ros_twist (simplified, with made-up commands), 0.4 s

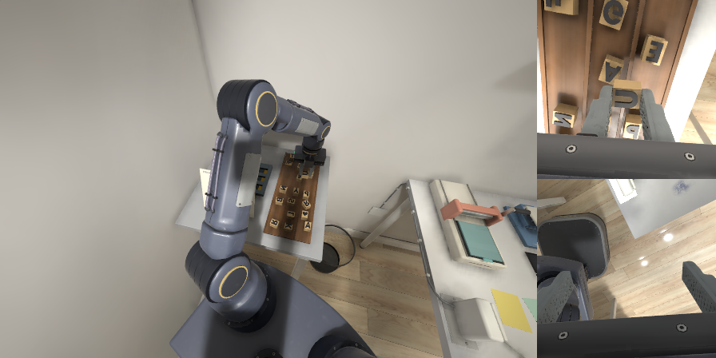R 296 -420 1234, 0 0 -100, 0 -100 0, 110. L 533 223 874, 0 0 -100, 44 -90 0, 27. Base. Head 36 52. Camera 33 44 1483, 50 36 -79, 59 -81 0

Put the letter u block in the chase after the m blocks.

right_twist: {linear: {x: 0.000, y: 0.000, z: 0.000}, angular: {x: 0.00, y: 0.00, z: 0.00}}
right_gripper: {position: 0.110}
left_twist: {linear: {x: -0.027, y: 0.082, z: 0.009}, angular: {x: -0.01, y: 0.00, z: -0.67}}
left_gripper: {position: 0.022}
cmd_vel: {linear: {x: 0.000, y: 0.000}, angular: {z: 0.000}}
head: {pan: 0.00, tilt: 0.00}
